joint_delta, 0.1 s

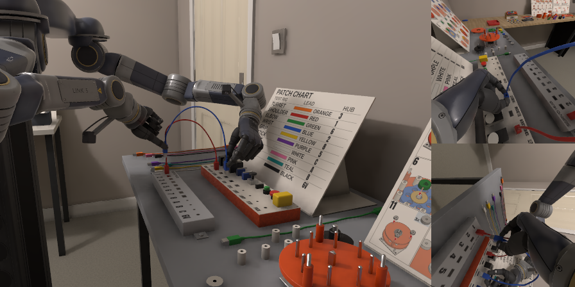R joints 68 73 -114 136 48 -30 -47, 343 -37 116, 70 26 -67, -35 94 0, 2, tips 15 36 124, 16 61 126, 7 45 65, -10 42 58, -21 41 52. L joints 7 69 -70 40 111 -78 -35, 523 -55 73, -54 -20 -82, -34 94 0, 2, tips 15 -35 124, 16 -58 125, 7 -45 63, -10 -43 56, -22 -42 51. Torso joints 517. Base. Camera 478 -902 316, 1 97 -22, 100 -1 0

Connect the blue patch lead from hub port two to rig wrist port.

R500499498499498500499499t500507498i501493498m500500500r500500500l500501499 L505499488506511510494498t502487496i502513495m500500500r500500500l500500500 T501 B500500500
